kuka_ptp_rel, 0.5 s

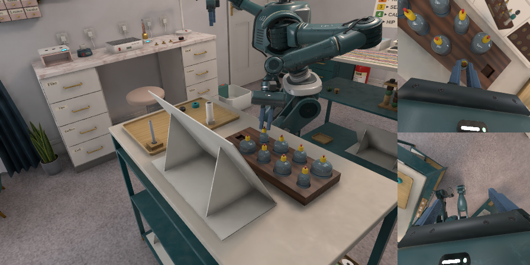R joints 113 52 -77 105 -67 115 -120, 389 -235 337, 0 0 -100, 0 -100 0, 110. L joints 82 144 -102 139 -128 66 -100, 127 564 92, 13 46 -88, 96 -28 0, 14. Torso joints 335. Base. Camera 185 1397 558, 18 -85 -50, -98 -16 -9

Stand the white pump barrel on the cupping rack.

L: PTP_REL {A1 -0.03, A2 0.19, A3 -0.07, A4 -0.04, A5 -0.09, A6 -0.19, A7 -0.11}
L: GRIP(50.1)
